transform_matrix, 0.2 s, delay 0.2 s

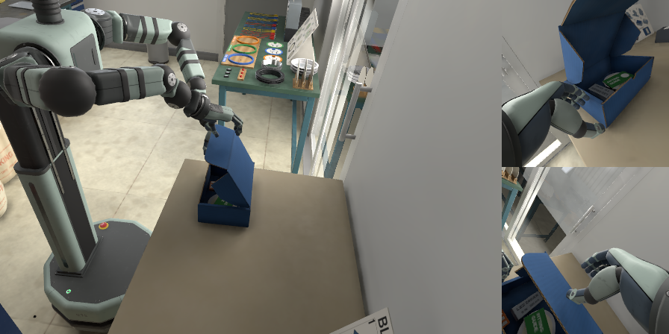R 558 -91 1089, 21 20 -96, 92 29 26, 46, tips 13 10 105, 17 69 105, 3 69 105, -10 69 103. L 504 39 901, -10 -58 -81, -94 32 -12, 49, tips 13 -8 105, 18 -70 105, 3 -71 105, -10 -71 102. Base. Camera 633 -926 1628, 1 78 -62, 99 6 9
right matrix: -0.327 0.922 0.209 0.558 0.937 0.287 0.199 -0.091 0.123 0.261 -0.958 1.089; gripper: 0.046; thumb: 0.013 0.010 0.105; index: 0.017 0.069 0.105; middle: 0.003 0.069 0.105; ring: -0.010 0.069 0.103
left matrix: -0.330 -0.939 -0.097 0.504 -0.749 0.323 -0.578 0.039 0.574 -0.118 -0.810 0.901; gripper: 0.049; thumb: 0.013 -0.008 0.105; index: 0.018 -0.070 0.105; middle: 0.003 -0.071 0.105; ring: -0.010 -0.071 0.102
base: 0.000 0.000 0.000

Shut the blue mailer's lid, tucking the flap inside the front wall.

right matrix: -0.582 0.806 0.114 0.509 0.812 0.566 0.141 -0.084 0.049 0.174 -0.983 1.091; gripper: 0.047; thumb: 0.013 0.009 0.105; index: 0.018 0.069 0.105; ring: -0.010 0.070 0.102
left matrix: -0.330 -0.939 -0.099 0.504 -0.750 0.325 -0.577 0.039 0.573 -0.116 -0.811 0.901; index: 0.018 -0.070 0.106
